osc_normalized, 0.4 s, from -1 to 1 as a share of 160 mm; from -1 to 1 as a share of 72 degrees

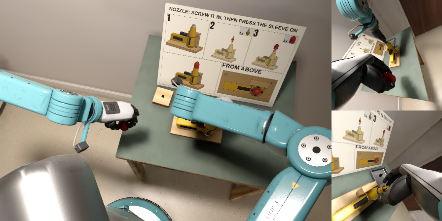R 483 -173 159, 0 1 -100, 53 -85 0, 34, tips 15 22 124, 24 72 125, 6 71 125. L 371 69 179, 0 0 -100, -64 77 0, 19, tips 15 -28 124, 23 -63 126, 6 -62 126. Base. Camera 157 -124 975, 34 11 -93, 31 -95 0

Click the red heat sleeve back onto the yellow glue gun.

[-0.026, -0.086, 0.344, 0.000, -0.002, 0.021, 0.29, 0.000, 0.000, 0.000, 0.000, 0.000, 0.000, 0.000, 0.000, 0.000, 0.066, -0.148, 0.037, 0.000, 0.000, 0.016, 0.91, 0.000, 0.000, 0.000, 0.000, 0.000, 0.000, 0.000, 0.000, 0.000, 0.000, 0.000, 0.000]
